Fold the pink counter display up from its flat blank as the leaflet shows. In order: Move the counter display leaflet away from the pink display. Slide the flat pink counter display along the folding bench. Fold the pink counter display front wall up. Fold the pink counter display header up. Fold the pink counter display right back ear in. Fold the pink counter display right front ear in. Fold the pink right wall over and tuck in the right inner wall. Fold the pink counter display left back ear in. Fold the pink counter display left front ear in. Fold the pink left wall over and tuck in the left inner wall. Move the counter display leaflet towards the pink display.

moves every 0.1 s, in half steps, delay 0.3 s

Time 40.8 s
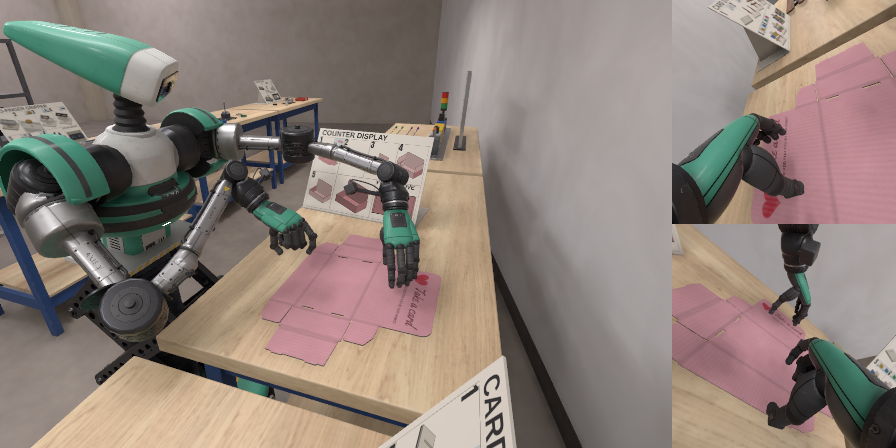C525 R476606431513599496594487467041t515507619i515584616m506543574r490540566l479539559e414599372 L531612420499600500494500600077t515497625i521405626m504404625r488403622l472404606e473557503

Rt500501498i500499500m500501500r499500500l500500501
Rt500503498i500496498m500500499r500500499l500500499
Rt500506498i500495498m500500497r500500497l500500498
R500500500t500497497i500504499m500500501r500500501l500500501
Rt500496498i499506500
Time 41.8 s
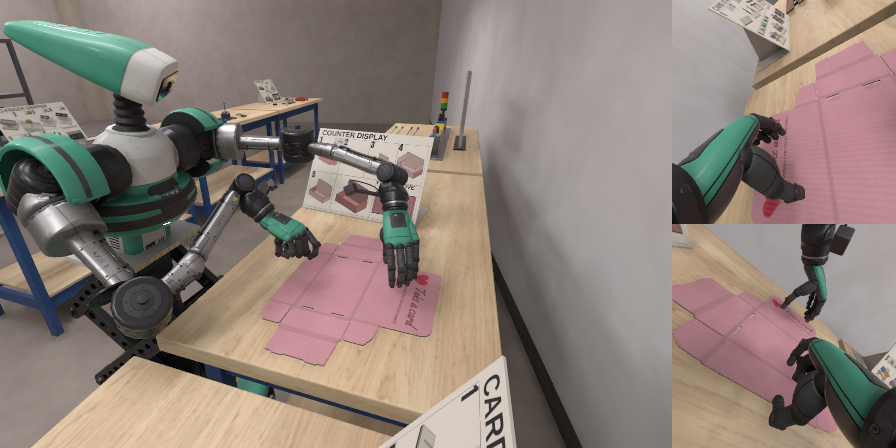C525 R477615437513599496593486466032t515514610i515580610m506543574r490540566l478539560e415601375 L531612421500600500494500600083t515502624i521405625m504404625r488403622l472404606e473557503

Re524436480
Re523434483
R500500502e523430485
hold
hold
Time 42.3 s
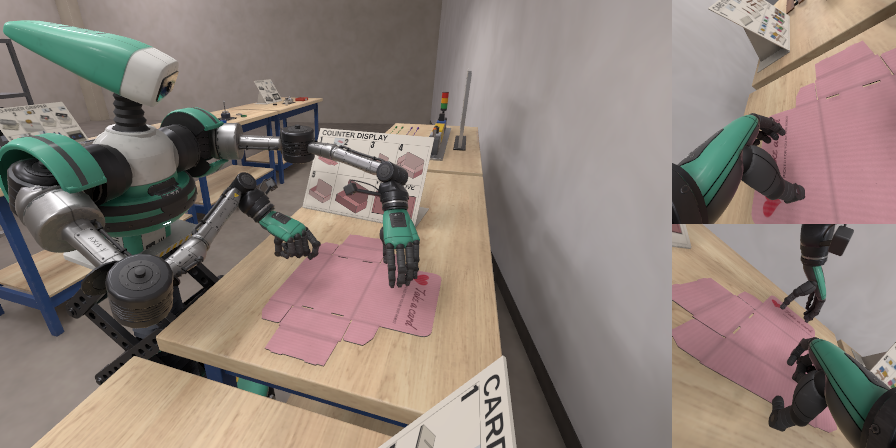C525 R477615437514599495593486465033t515514610i515580610m506544574r490540566l479539560e421587368 L531612421500600500494500600083t515502624i521405625m504404625r488403622l472404606e473557503

R498520498 L498516500
R496540499498502502500 L498534500
R498540500 L498536500
R498530502 L498528498e500506498
R498524500 L498524498
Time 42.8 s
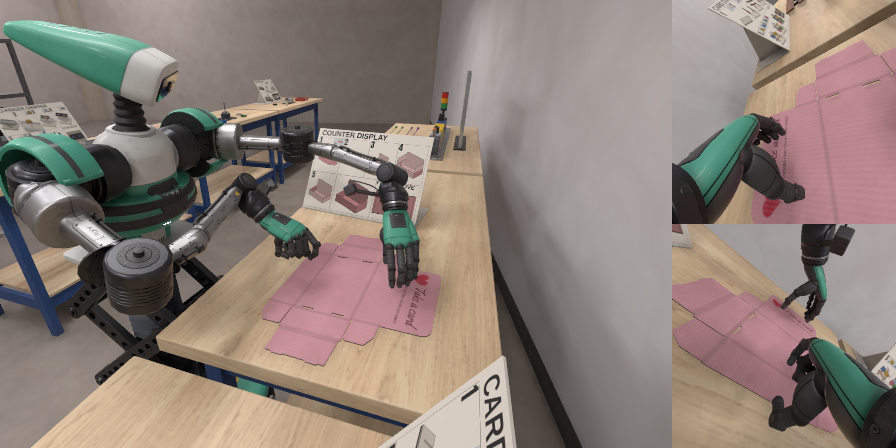C525 R477618437513599496593486465033t515514610i515580610m506544574r490540566l479539560e423580366 L531615421500600500494500600083t515502624i521405625m504404625r488403622l472404606e473559503

R500520500 L498520500
R500512500 L498522500
L500520500
Rt500499500 L500518502
Lm500499500
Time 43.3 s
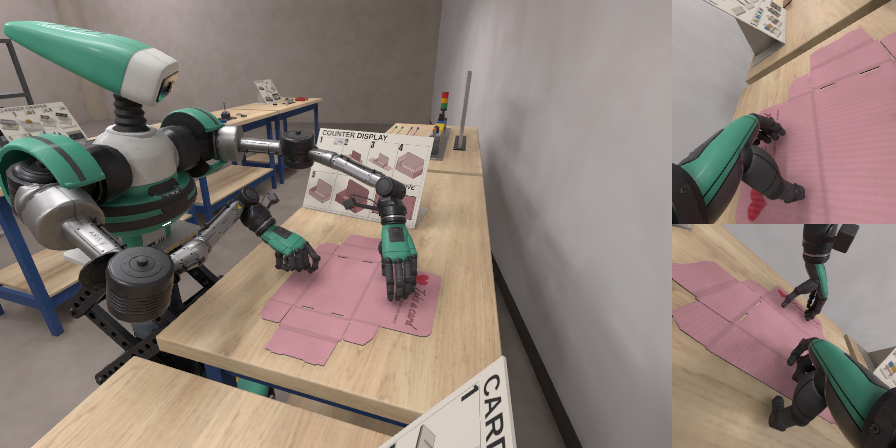C525 R477625437513599495593486465033t515514610i515580610m506544574r490540566l479539560e422583367 L530622421500600500494500600083t515502624i521405625m504404625r488403622l472404606e473561503

Lm500498501
R502502500
L501520504t500499501
R502506500t500498500 L501526504
R502508500 L501532504m499497501
R504508499e500496500 L501534504t500498500
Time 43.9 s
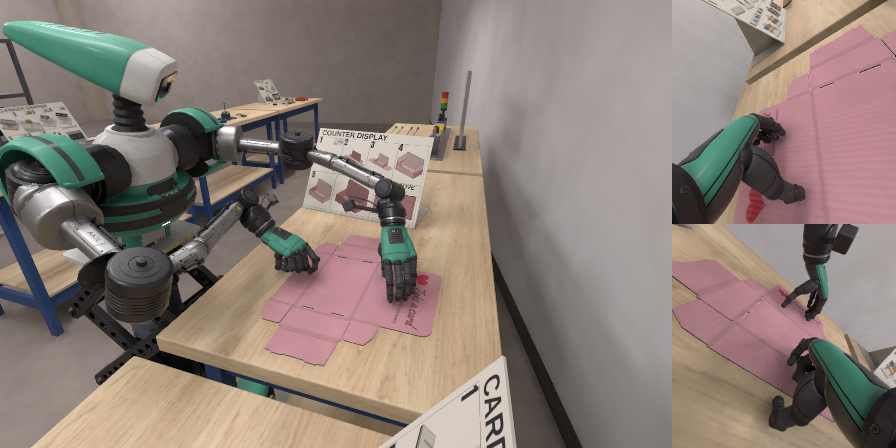C525 R476626437513599495593486465033t515514609i515580610m506544574r490540566l479539560e422583367 L531622421501600499494501600083t515503624i521405625m504405625r488403622l472404606e473561502

Re502494500
Rt500497502 Lm500495501
Rt500497502
Lt501497501
R509506494t500496502 L501534504m499495501
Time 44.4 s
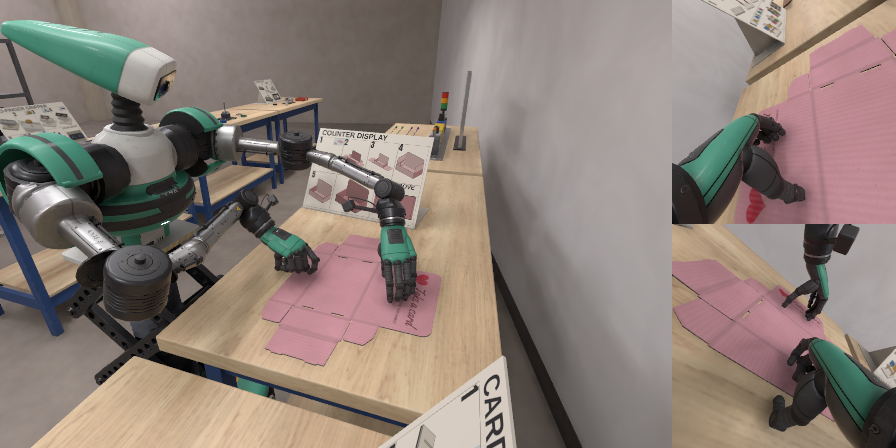C525 R476626438513599495593486465032t515514608i515580610m506544574r490540566l479539560e422582367 L530622420501600499494501600083t515504624i521405625m504406625r488403622l472404606e472561502

R517504492 Lm499494501
R522504489t500497502 Lt501497501
R522504489
R522502489
R522502489t500500501 Lt501497500m499493501
R517502492t500501501
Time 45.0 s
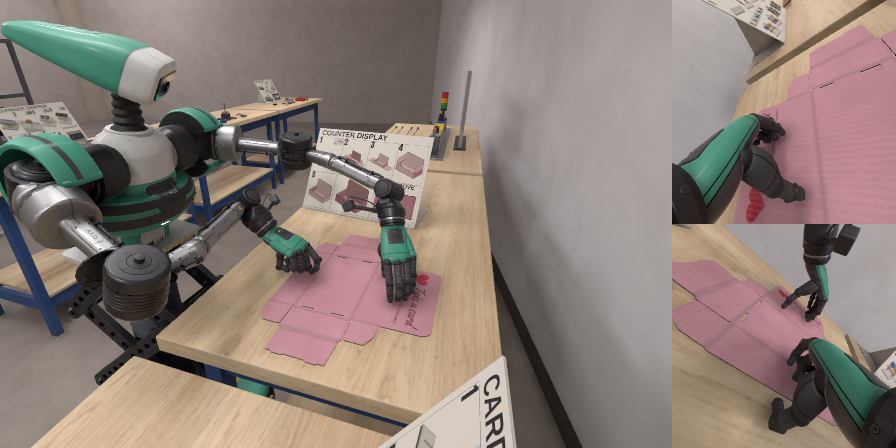C525 R478625437512599495593487465036t515511609i515580610m506544574r490540566l479539560e422582366 L530622420501600500494501600083t514503625i521405625m504405625r488403622l472404606e473561502

Rt500502500 Lm499493502
Lt502497500m500493502
Rt500503499 Lm500493502
R511502496t500504499
R515492495t500504498 Lt502497501m499493501
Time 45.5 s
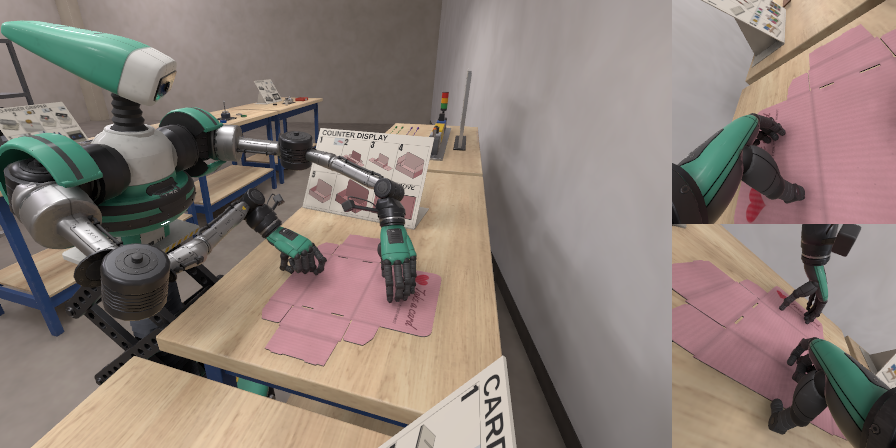C525 R480625435512599495593487465036t515510611i515580610m506544574r490540566l479539560e422581366 L530622421501600499494501600083t514503624i521405625m504405625r488403622l472404606e473562502

R519480492
R523458491t501505497 Lm499492500
R525442491t501506497e510470498
R528436490e512466499
R534434488t502507496e512466499
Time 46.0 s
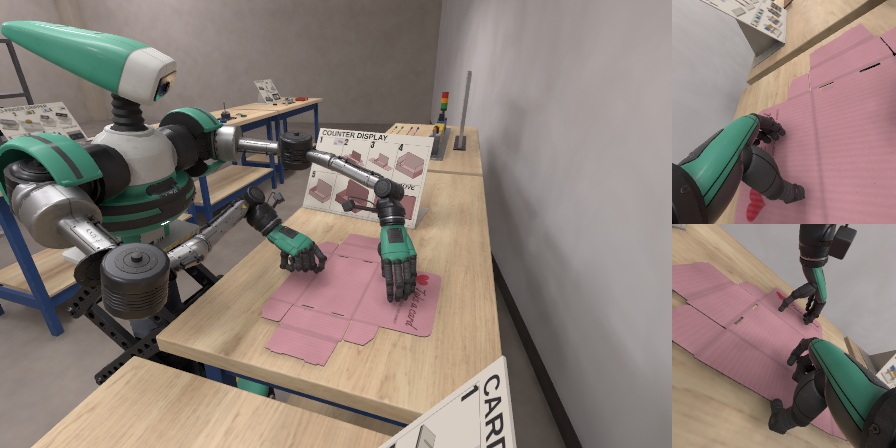C525 R481622435512599495593487465037t515510611i515580610m506544574r490540566l479539560e423580366 L531622421502600499494501600082t514502624i521405625m504404626r488403622l472404606e473562502

R538436486t502508496 Lt504499501
R542438485 Lm501494501
R544446484t502508496 Lt505500501m501495501
R544454484t503507497 Lt506500500
R534476487 Lm502496500
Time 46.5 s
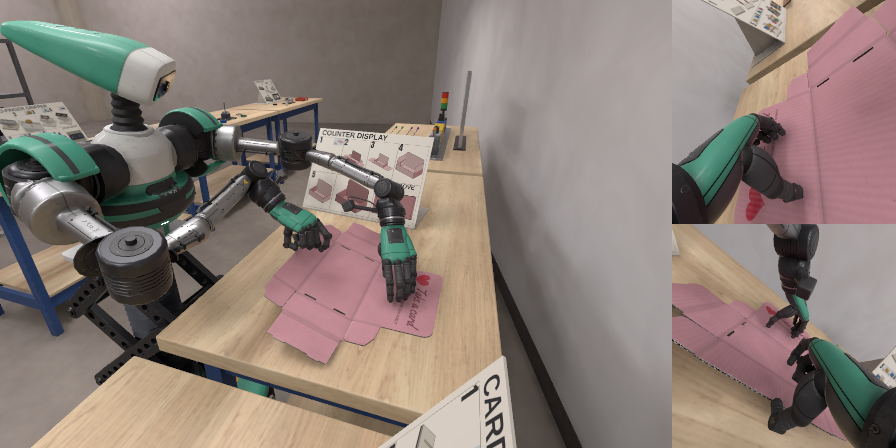C525 R484606434512599495593487465036t516511609i515580610m506544574r490540566l479539560e425573366 L531622421502600499494501600082t513501624i521405625m503403625r488403622l472404606e473562502

Rt503503499 Lt504499500i500501500m501499500
Rt503502500 Lt502494501i500504501m501502500
Rt502501501 Lt502492501m501503500
R510512498500502498500 Lt503495501i500501500
R491526506496502489500t501502501 L499536504t503496501m501502501
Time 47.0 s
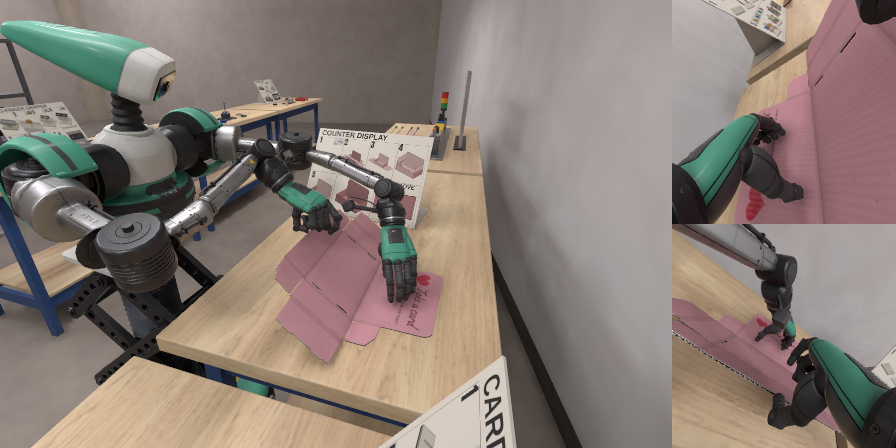C525 R490595431512599495593487465031t517516607i515580610m506544574r490540566l479539560e427568366 L531622421502600499494501600082t513501624i521405625m503403625r488403622l472404606e473562502

R470542513491500479500t501502501e493514495 L499538504t503497501
R461556517490500472500t501502501e493520497 Lt503498501i500499500m501501501
R457562518490500472500t498499501e495526503
R466564513491500477500t497497501e496532509 Lt502498500
R480564511494500483500e498528511
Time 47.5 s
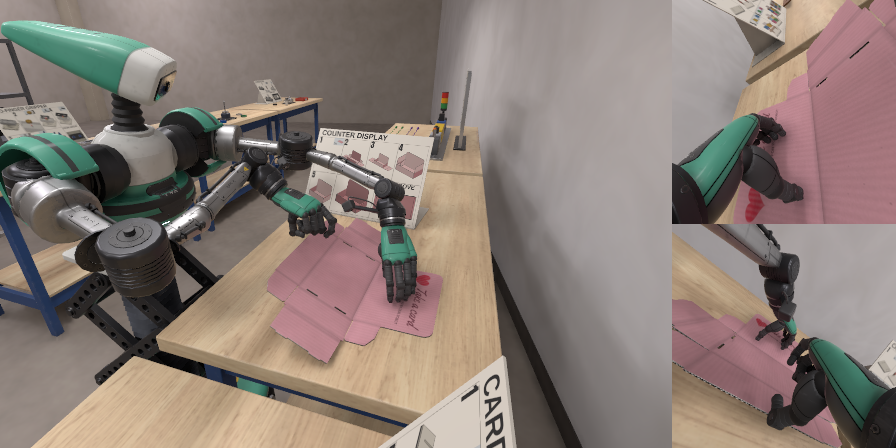C525 R487599433520598492591478465031t518516608i515580610m506544574r490540566l479539560e426570365 L531622420501600500494501600082t513502624i521407626m503404625r488403622l472404606e473561502

R487566507495500487500e498526511 Lt502497500
R493560504496500489500e496524511 Lt502497501
R508544498496500493500 Lt502499501i500497500m500499501r500499500l500498499
R523524491 L499534504t502502501i500495500m500497501r500497500l500497498
R532512489500500500500 L501510504t502505500i500493500m500495501r500495500l500496498
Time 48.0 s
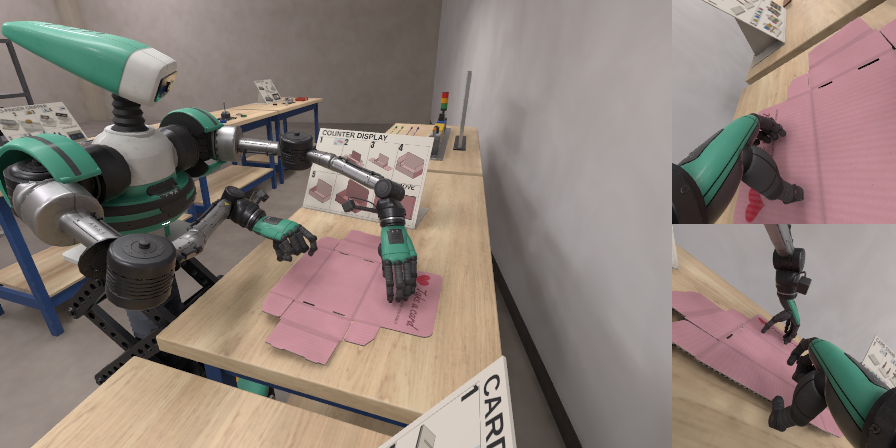C525 R478616436540590485585457468033t516513610i515580610m506544574r490540566l479539560e425577367 L531622420501600499494501600082t513503624i521407626m504404625r488403622l472404606e473562502

R532506489 L499480506t503503500i500497500m501496501r500498500l500497499
R519502494 L495452513500504502500t502504500i500499500m501495501r500498500l499496498
R505498497 L486434528502508500500t501500500i500502500m501500500r500501500l499499500
L467452556503516497500t500496501e497466572
L454478580503522495500t500499500r500502500l500499500e496474593
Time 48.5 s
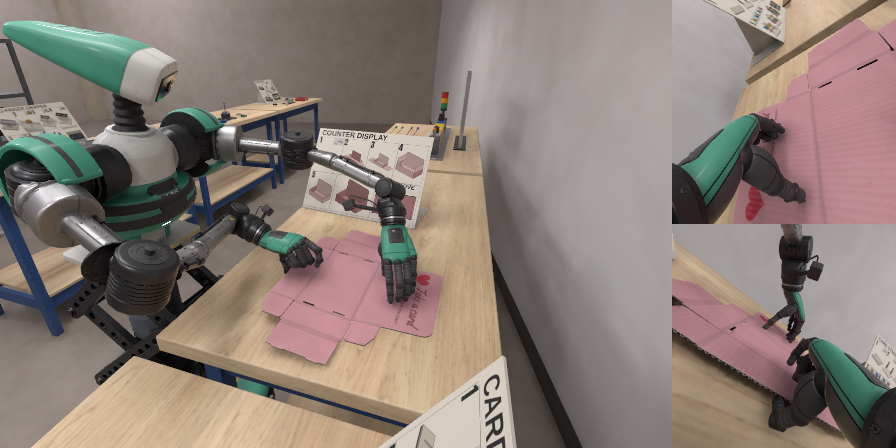C525 R483622434543589483583454469034t515513610i515580610m506544574r490540566l479539560e424579367 L531621421500600500494500600091t515506625i521399626m504400626r488399622l473402605e473561503

L450494591505526495500t500497501i500501500r500502500l500501501
L450498591505526497500t500487502i500508501m500504500r500503500l500502501
L453504584505524497500t500498500i500503500
R498500500 L458518572506522499500t500501499
L473536545504514499500
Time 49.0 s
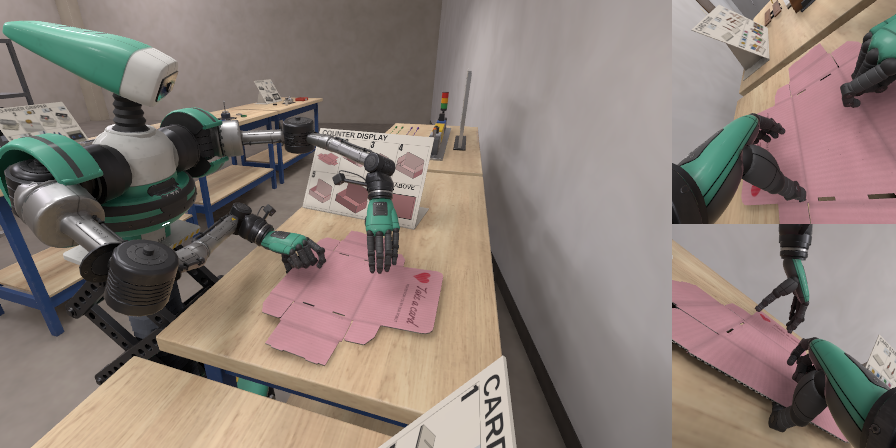C525 R484622434543589483583454469034t515513610i515580610m506544574r490540566l479539560e424579367 L522611437504600503510497599089t515505625i521402626m505400626r488401622l472400605e472554523

L491550516t500494501i500504501m500503500
L498548502t500501499i500499499m499500499e501512496
L500538500500500502500t500496500i500501500m499501500
L500530498t500489500i500505500m500503500
L498536500t500503499i499497499m500499500
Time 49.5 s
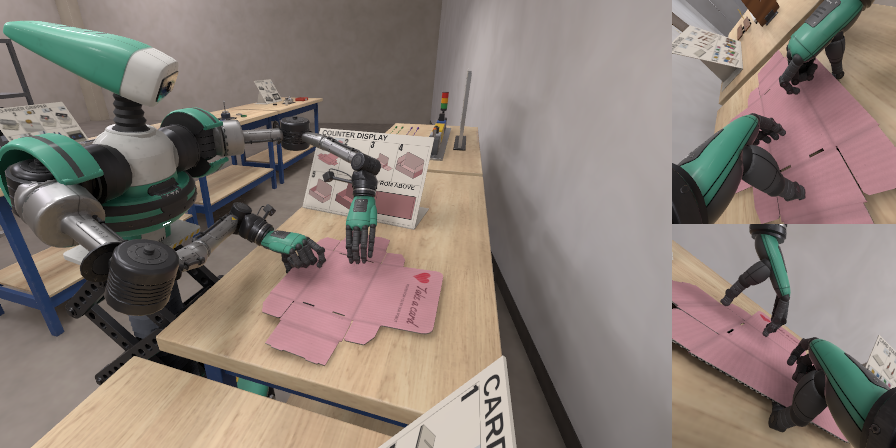C525 R484622434543589483583453469034t515513610i515580610m506544574r490540566l479539560e424579367 L514617452507600505525494597081t515501625i521406626m505404626r488403622l472403606e467556537

Rt500501499 L500532502i500495499
L501530504i500493500
Rt500501498 Li500493500
hold
R502496498t501501498 Li499493499
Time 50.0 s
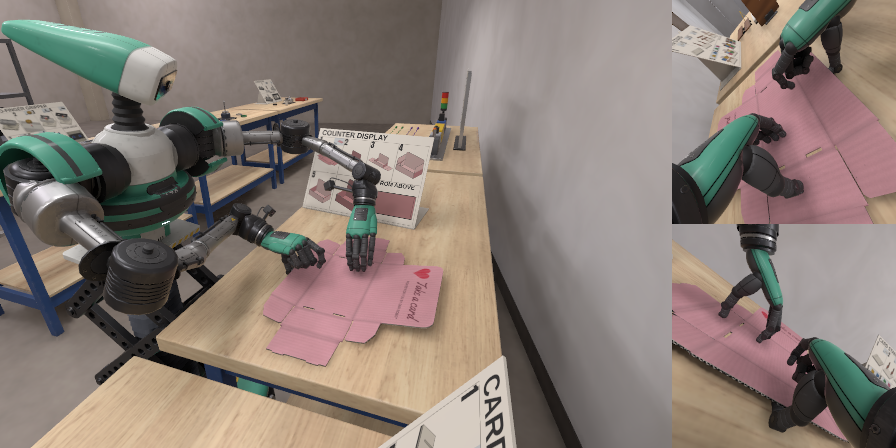C525 R484622434544588483583453469034t515513610i515580610m506544574r490540566l479539560e423579367 L513622452506600502525497597077t515499625i521408625m504405625r488403622l472403606e467558536

R499486484504500507500 L500532500i499492499
R498474470505500515500t501502498 L500536498
R514464470509498523500e491470469 Li500493499
R532460479510498528500
R543462482509500521500 Lm501503501
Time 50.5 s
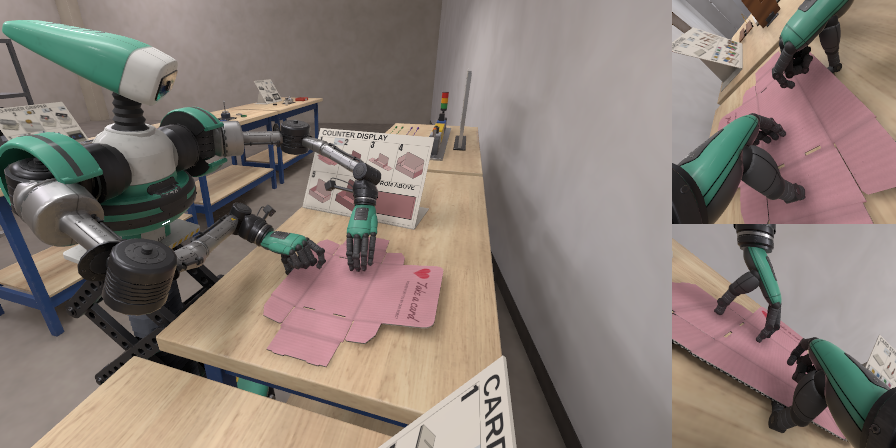C525 R483622433542589484584455469035t516512610i515580610m506544574r490540566l479539560e423579366 L514622452506600500525498597083t515502624i521405626m504404625r488403622l472403606e467559537

R550470483t500503498 Li501498499
R552482483500500500500 Li502499499
R551492481499500496500 Li502500500m501504502
R551504481498500492500e504492501 Li502501500m502505502
R549514481496500493500 Li502502500
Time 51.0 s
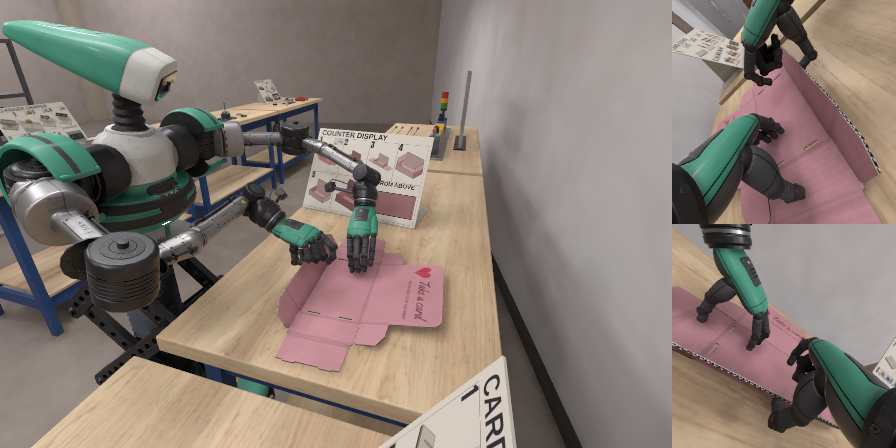C525 R491613427527596490590471467034t516513609i515580610m506544574r490540566l479539560e422572361 L514622451507600499524499597086t515502624i520400625m503402624r488403622l472403606e467559537

R539520483497500495500t499503499 Li502502500
R528522486499502496500 Li502502501m502505502
R516518490500502498500t499502500 L497532507i502503501m501505503
hold
Rt498501501 L497532507i502504501
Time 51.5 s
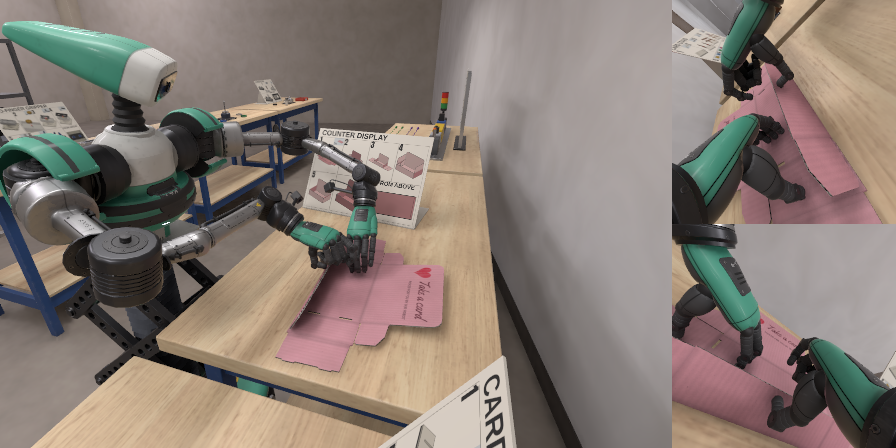C525 R502614423532594488588466468033t517514608i515580610m506544574r490540566l479539560e423572362 L514622451507600499524499597085t515503624i521401624m504403624r488403622l472403606e467559537

Lm501505503
Rt498500501 Li502504502
Rt498500501
R501508496498498500500t497500501 Li501505501
R490496492501492504500 L500538508
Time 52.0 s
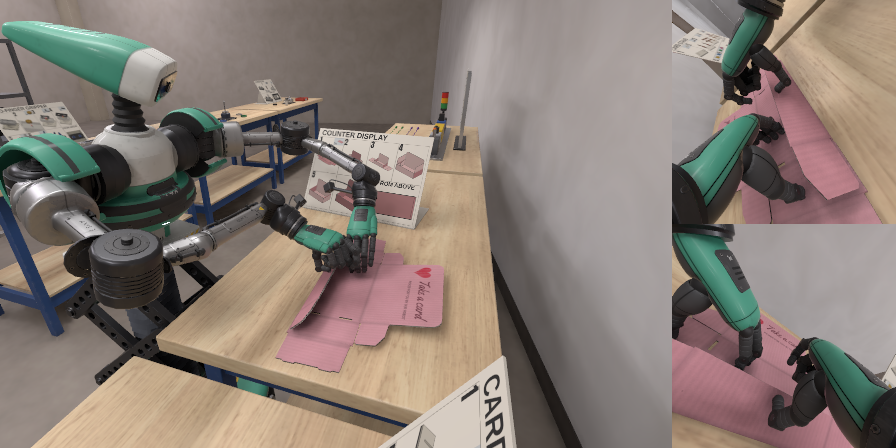C525 R503615422533594488588465467032t516515608i515580610m506544574r490540566l479539560e423572362 L514622451507600499524499597084t515503624i521402625m504404625r488403622l472403606e467559537

R473488489502486508500t498500501 L498540509m502505502
R457492499502490510500 L498540509i501505501
R447504509502496510500t500500501e486496485 L498536509
R446516514t501500500e490502490 L498510509i501505501
R452518514 L499480506
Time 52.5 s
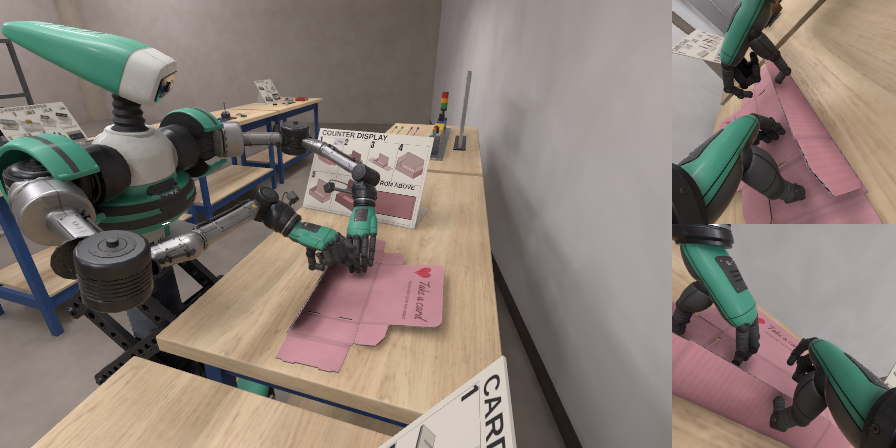C525 R499612421531595491591468473033t514514609i515580610m506544574r490540566l479539560e421571359 L514622451507600499524500597084t515503624i521403625m504404625r488403622l472403606e467559537

R464490506t501500500 L505460497511496502500i500503500
R476454493t501497504i500503504 L513450485506490501500t500501500i499497499m500499499r500499500l500499500e508468482
R487452466501496504500t500498503 L518464478504478499500i499495499m499495498
R497472437502494510500t500497504i500502504e457472452 L521480473502468500500t500501500i499495499m498494498l500499499
R503484418503492514500t500498504i500503505 L524490468500464502500t500501500m499496499r500499500l500499499
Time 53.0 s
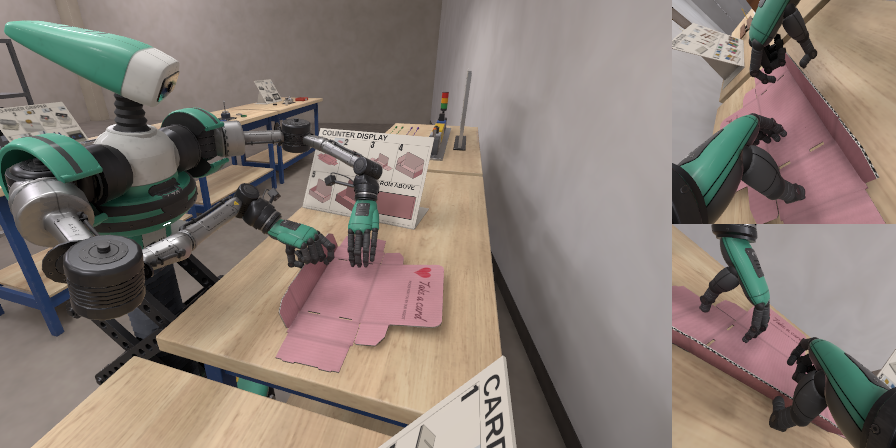C525 R487611424528596492592471473033t515514610i515580610m506544574r490540566l479539560e418571356 L515617451506600504522495597079t515503624i522408626m506408627r488403622l472403606e467557537

R503490411501492514500t500498503i500502503 L529494465500464502500t500502500i500498500m499497500r500498500l500498499
R503490409503492514500t500495507i500504507 L529496465500464502500i500498500
R503488411503492514500t500497504i500501503 L529496465500464500500
R503490411503492514500t500496506i500502506e444478467 L529496465500464500500t500501500i500499500m500499500r500499500
R504492413503492514500i500501502 L529496465498464500500t500502500i500498500m500498499r500498500l500499499
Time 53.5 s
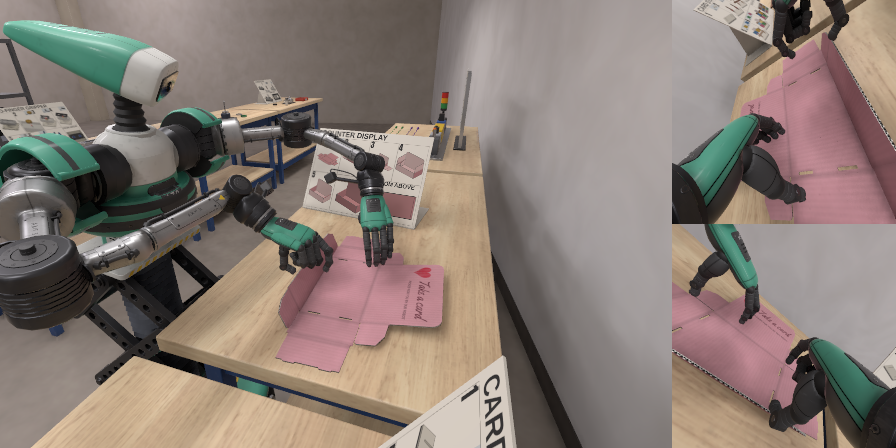C525 R486604403517598496596482479041t515508617i515586619m506544574r490540566l479539560e403564341 L522612442502600507488494599089t515505624i521401625m504401625r488401622l472401605e470551529

R507504417503494512500t498495503i500506503 L529496465498464500500
R511520426503494512500t500499502i500502502 L527496465500464500500m500498500r500498500e505480458
R517548437503496512500t501495501i500504501 L529496465500462502500t500501500i500499500l500498500e504480452
R521570446502500508500t501499501i500500501 L529494465500462502500t500501500i500499500m500498500r500498500e502482451
R519572463499502506500t500497500i500502500 L529496465500464500500t500501500i500499500m500499500
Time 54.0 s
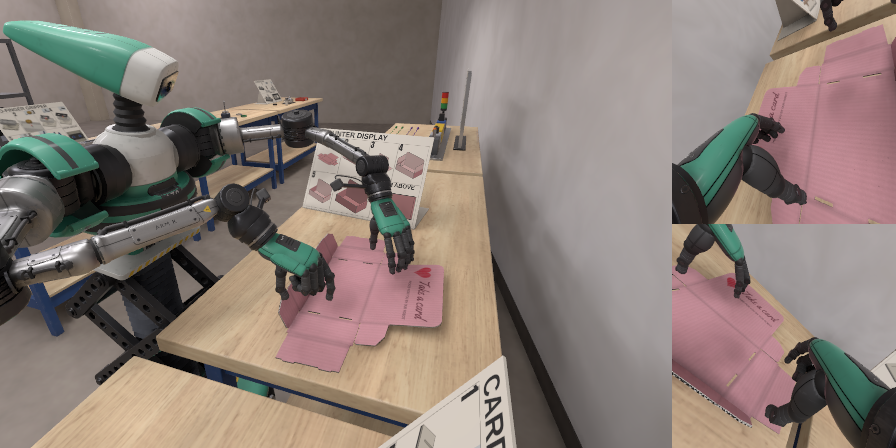C525 R487604382506600499599493485050t514503624i515592624m506544574r490540566l479539560e392561335 L529611433499600507459494591093t515508624i521399625m504399625r488399622l472400604e472549521

R514556479499500504500 L529496465500464500500t500501500i500499500m500498500r500498500l501499500
R507542492 L528498467500464500500t500501500i500499500
R500534498 L528496467500464500500t500501500i500499500
R498532500 L527496465500464502500t500501500i500499500m500499500r500499500l500499499
R500530500 L529496465500464502500t500502499i500498499m500498500r500498500l499497498
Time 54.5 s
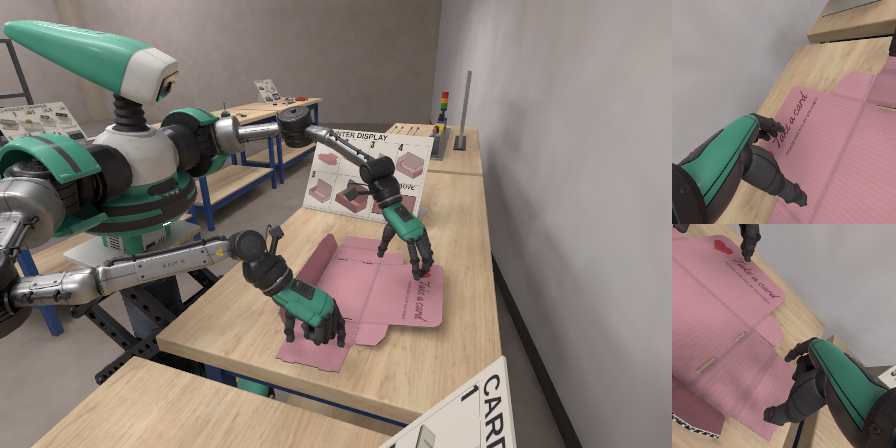C525 R491619371499600500599501486054t515500624i515594625m506544574r490540566l479539560e391565336 L537610424495600506430492571096t515509624i521397625m504397625r488396622l472397603e472545507

R498530500 L531500465500464500500
Ri501501500 L531500465500464500500
Rt502502501 L528502469500470502500m500499500r500499500
Rt502503501 L522502477500478502500t500501500
Rt502503501i501502500 L510504488502488500500e456536421
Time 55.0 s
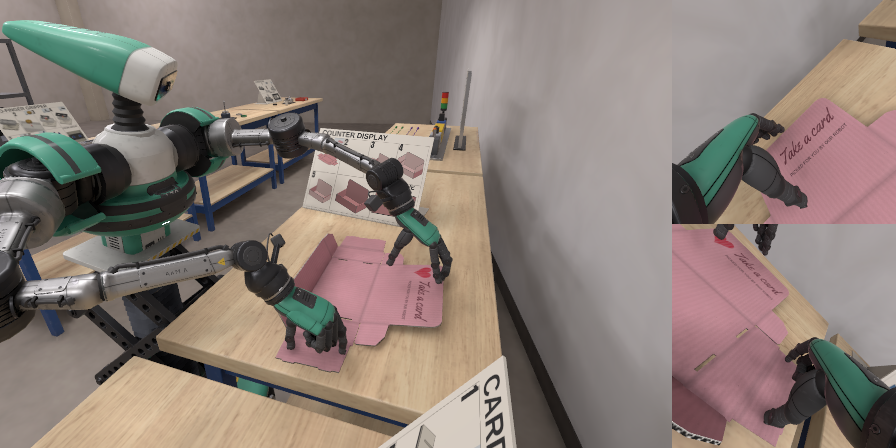C525 R491623372500600500599500486056t514497624i514594625m506544574r490540566l479539560e392567336 L545608415493600504410492544096t515511623i521398625m504395625r488394622l473399604e470548487

Rt502504501i501502500 L503504495502496500500e478516464
Ri501502500
hold
Rt503504500i502502500
L503504497
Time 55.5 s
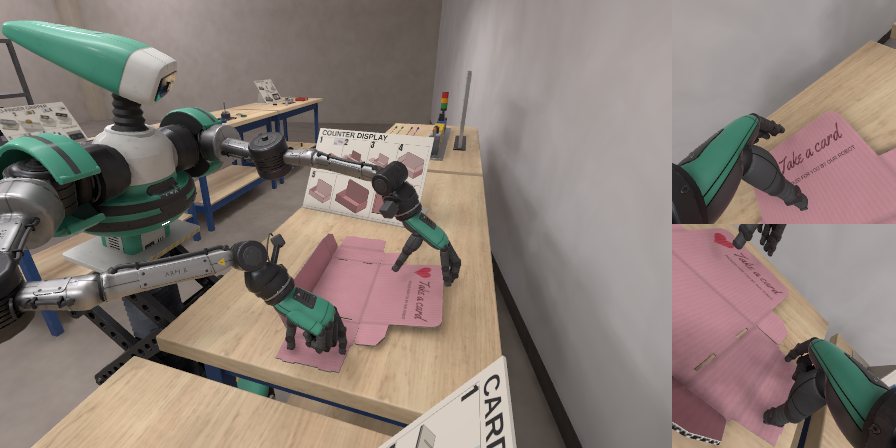C525 R491623372500600500599500486056t514498624i515594625m506544574r490540566l479539560e392567336 L548608411492600502405491530096t515512623i521399626m504394625r488393622l472399604e460556467

R494528501
R493522504t503505501
R490516510500502500500i501502500 L504502499
R484516520500504500500
R477516527500506500500t505502501i500499500e496500499
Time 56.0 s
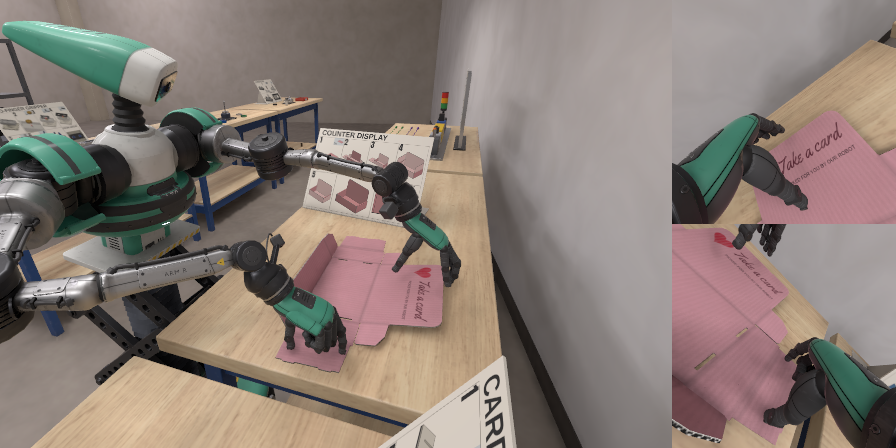C525 R491623371500600500599500486056t514499624i515595625m506544574r490540566l479539560e391567336 L548608410492600503405491531096t515512623i521399626m504394625r488393622l472399604e460556467

R476516530500506498500t507500501
R477518527500506498500t509498501i500497501
R483528518t509497500i499499500
R491538508t509497500i499499500
R493540506t509496500
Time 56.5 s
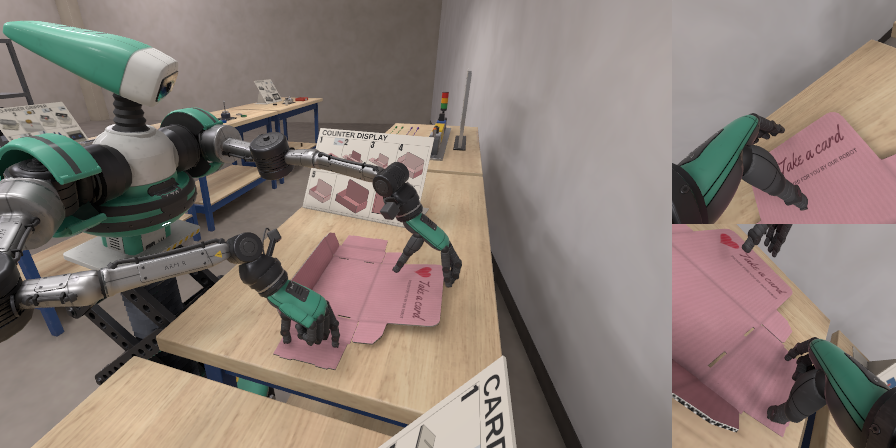C525 R487622377499600500598501482051t512503625i516595625m506544574r490540566l479539560e391567336 L548608411492600503405491531096t515512623i521399626m504394625r488393622l472399604e461556467

R493540504t511496500
Rt511495500
Rt512495500
Rt513494500 L503506497
Rt514494500i501500500 L505522497499502496500e521494532
L506542499499504494500e529498549
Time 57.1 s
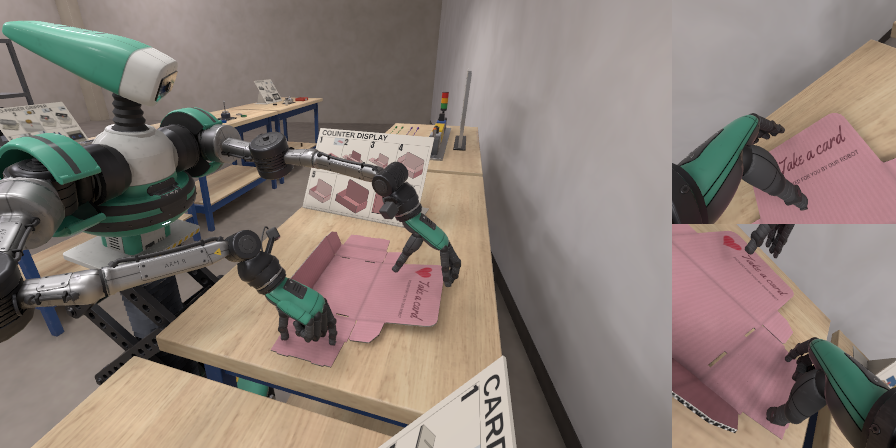C525 R487622378499600500598501482052t512502624i514594625m506544574r490540566l479539560e391567336 L548608411492600503405491531096t515512623i521399626m504394625r488393622l472399604e461556467

Rt514493500 L505550503499504494500e523506542
Rt515493500 L500546500499504496500
L494526501500502502500
Rt516492499 L486504503502500508500
Rt516492499 L486482503502500508500i500495498
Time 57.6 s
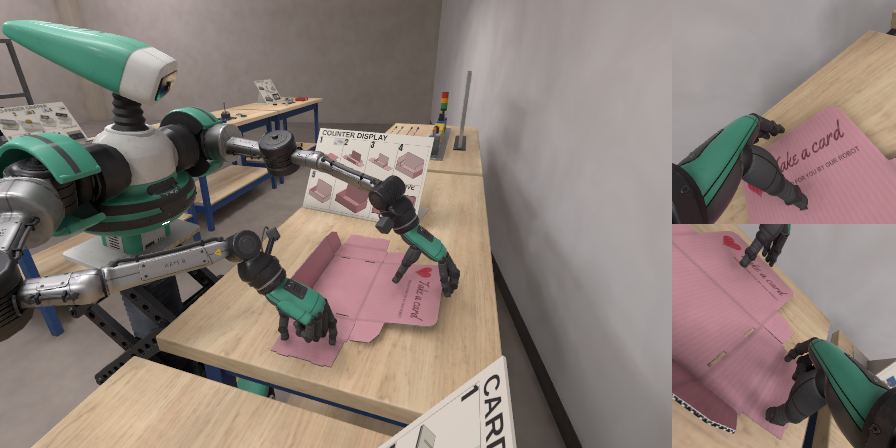C525 R487622378499600500598501482052t512501624i515594625m506544574r490540566l479539560e391567336 L548617411496600502406495533096t515512623i521399626m504394625r488393622l472399604e465557474

Rt516493499i500502500 L488470503
L482452504500502500500
Rt508499500i500501501 L473436506500502498500
Rt507501500 L460426513499500494500
Rt502500500i500500501 L446428516498500492500i501500500e506424574
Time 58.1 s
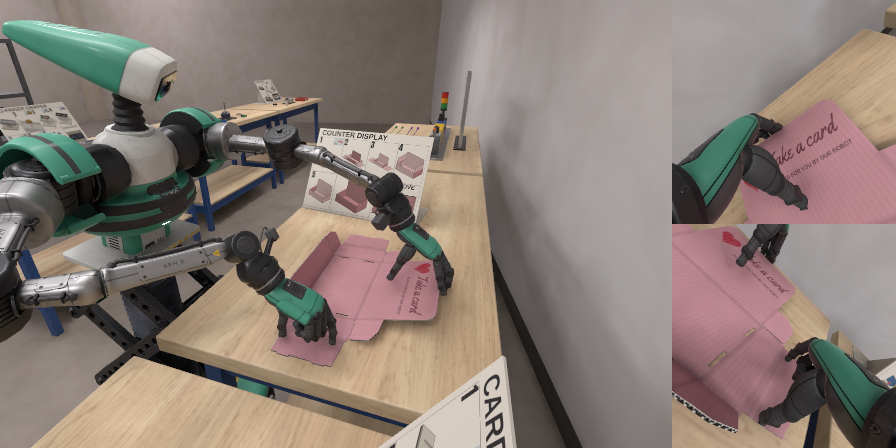C525 R487623378500600500598500482060t520494624i515594625m506544574r490540566l479539560e391567336 L544613412492600503406492533096t515512623i521394624m504394625r488393622l472399604e467554480

Rt497509501i500493500m500500499r500500499l500500499 L433438521497502495500e498426576
Rt497519502i501482500m500500497r500500497l500500497 L425450522497502495500i501501500e491434572
Rt498531501i503471499 L417460524498502492500i501503501
Rt499532501i503471499m500500497r500500497 L411472525498502492500
Rt500528501i503476500m500500497r500500497l501501498 L410488528498502492500i501503501
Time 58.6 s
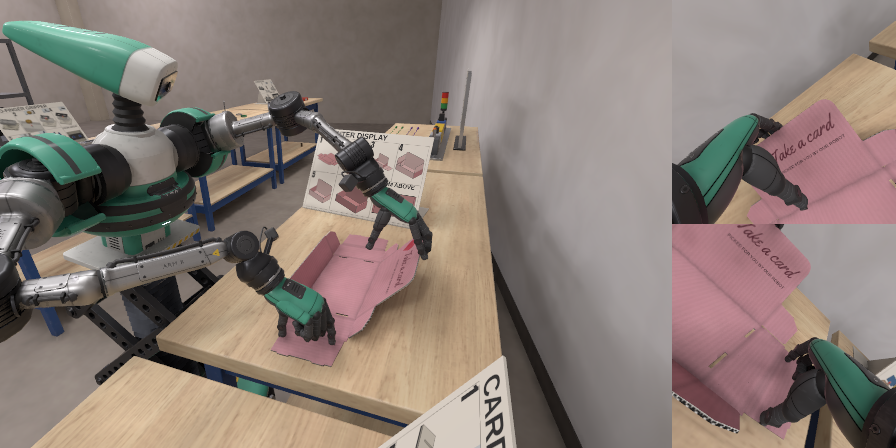C525 R487623378501600500598499482059t517494624i513594625m506544573r490540565l479539559e391567336 L529593418501600500406501533096t515512623i521392623m504394625r488393622l472399604e469532503

Rt500521501i502487500m500500497l501501498 L412500527498502492500i501503501e481470553
Rt500514500i501498500m500500497r500500497l501501498 L414514527499502494500i501503501e481474543
Rt500509500i501502500m500500497r500500497l500500498 L414524527499500494500
Rt500506500i501505500m500500497l500500498 L416536526501500496500
Rt500506500i501507500m500500497r500501498l500500498 L422546525502502498500i501499499
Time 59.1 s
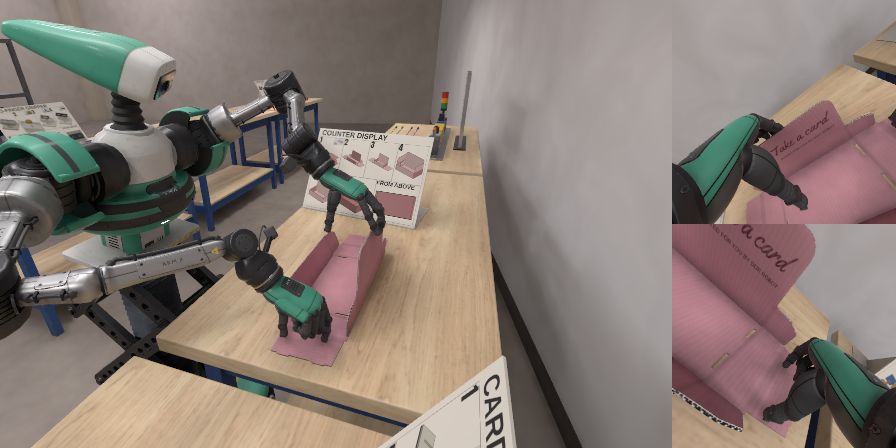C525 R486622379501600500598499481047t515500625i515581626m506544569r490540561l479540555e391567336 L507588426511599496406512533096t515512623i521395624m504394625r488393622l472399604e465523517

Rt499504500i500508500m500501499l500501499 L431552523503502503500e500504508
Rt499503500i500509500m500500501r499502501l500500501 L443554519504500509500i500497498
Ri500510500m500500503r499501502l500500502 L461546510504500509500i500496498
Rt499502501m500499504r500500503l500499503 L477538507504500507500i500495498
Ri500511500m500500504r500499503 L482534504504500507500i500496498
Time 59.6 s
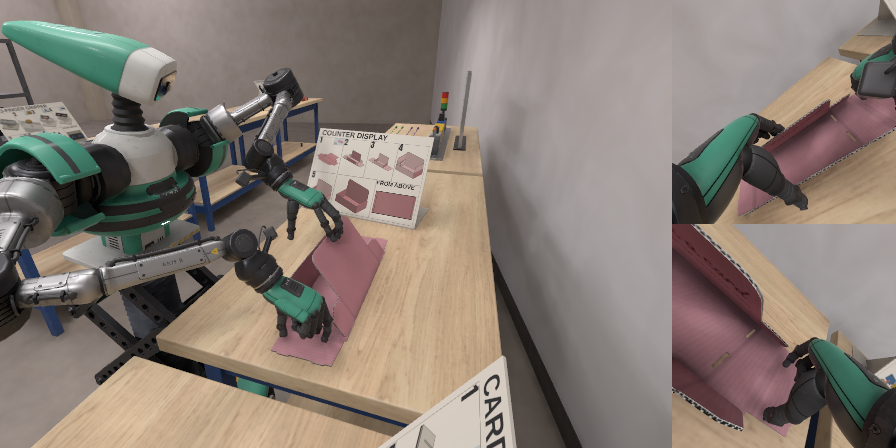C525 R486622379501600500598499481048t516500624i515582626m506544565r490541558l479541553e391567336 L485597434515599495407516533096t515512623i522398625m504394625r488393622l472399604e463522524

Rt499501501m500500503r500499503l501499502 L485538505
Ri500511500m500500502l501500502 L485544505506500509500i499500499m501504501
Rm500500502r500500502 L483546506m501506502e508510488
Rl500500501 L489542504i499503501m501509503r500504501e507508492
L496532501504502511500i499505501m501511503r500506502e503506497
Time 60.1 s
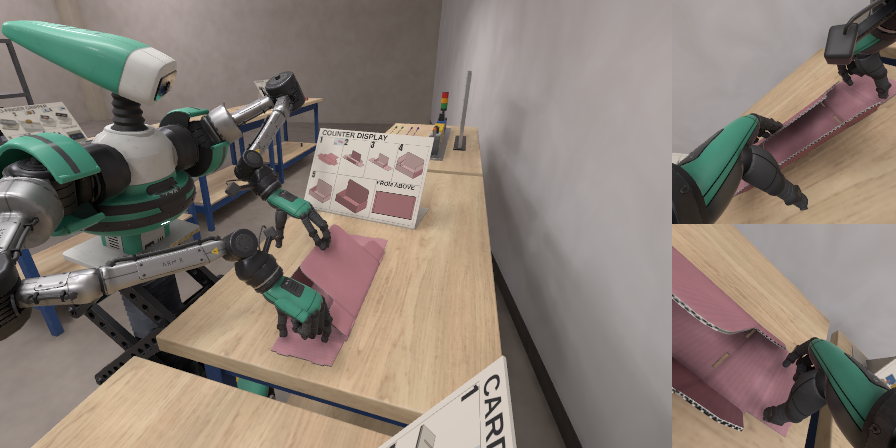C525 R486622379501600500598499481048t515500625i515582626m506544570r490540563l479540556e391567336 L478604436513599495407514533096t515512623i522390622m504388624r488390621l472399604e464524523

Rm500500501 Li500505502m501512503e504508499
Rr500500501l500500501 L500526500505500513500i500506502m501513503r500507502
Lm501514503
Li499505501m501514503r500506502
Li499505501m501515503r500506502
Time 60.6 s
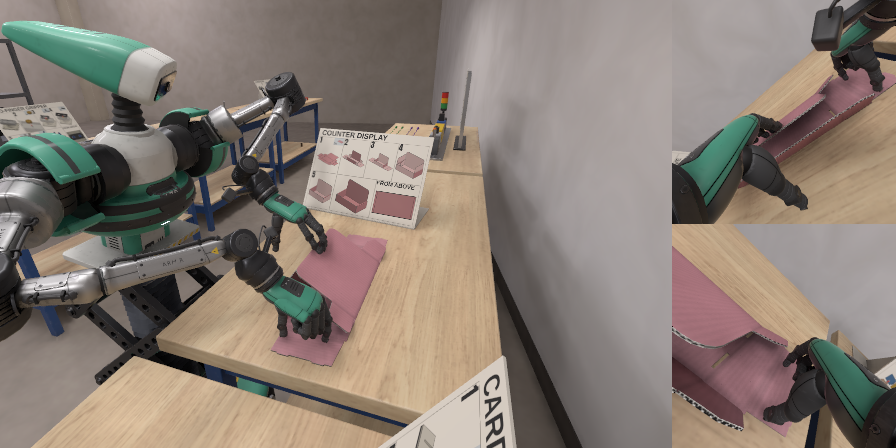C525 R486622379501600500598499481048t515500625i515583626m506544572r490540564l479540558e391567336 L476606437513599496407514534096t515512623i521390622m504388624r487391621l472398604e465524522

Li499505501m501515503r500506502
L498524500i499505501m501515503
Lm501515503
Lm501515503
L496524501m501515503
